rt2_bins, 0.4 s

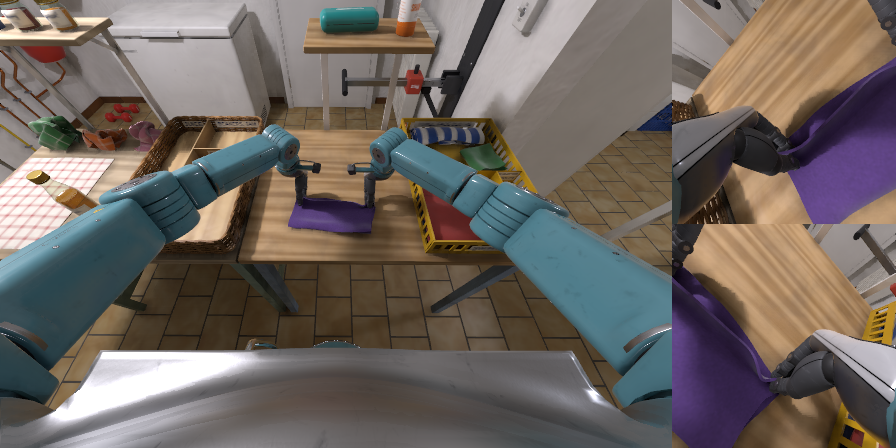R 566 -105 26, -40 0 -92, 92 1 -40, 0, tips 15 37 126, 22 50 126, 4 50 126. L 577 112 27, -40 4 -92, -91 8 40, 1, tips 16 -35 126, 22 -52 126, 5 -49 127. Base. Head 0 57. Camera 127 0 583, 54 0 -84, 0 -100 0

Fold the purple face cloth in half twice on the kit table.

0 126 128 126 129 89 116 255 128 128 128 128 128 128 128 128 128 125 129 126 124 90 128 255 128 128 128 128 128 128 128 128 128 128 128 128 128 128
